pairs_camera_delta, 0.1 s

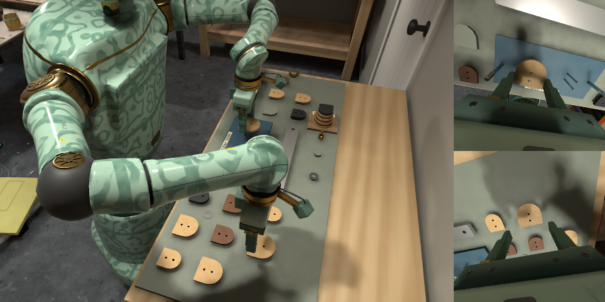R 62 164 701, 0 71 70, -31 67 -68, 76. L 55 -85 954, 0 72 70, -31 66 -68, 59. Base. Camera 686, 0 -71 -70

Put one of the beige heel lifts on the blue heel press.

R: position x=+0 y=+0 z=+0 | L: position x=+0 y=+5 z=+4 rotation rx=+0.1 ry=+0.0 rz=+0.0 grip=-9 | base forward=+0 left=+0 turn_left=+0.0
